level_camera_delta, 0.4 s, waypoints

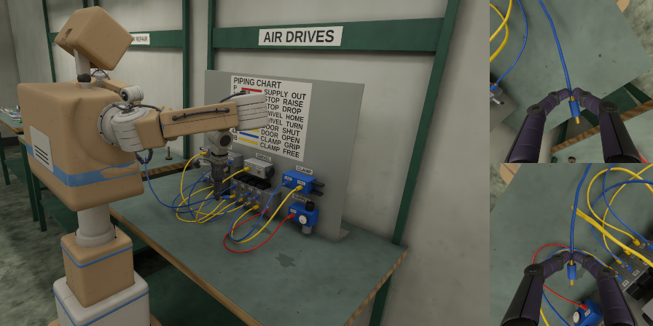R -72 461 1022, -2 98 21, 9 -21 97, 0, tips 0 -9 147, 0 8 148. L -446 461 1372, 11 99 4, -99 12 -10, 2, tips 0 9 147, 0 -9 148. Base. Camera 631, 2 31 95, 100 -6 0

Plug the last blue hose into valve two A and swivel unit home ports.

R483441619526455498499t500516493i500478489 L587453508509548487498t500482491i500522488 B500500500
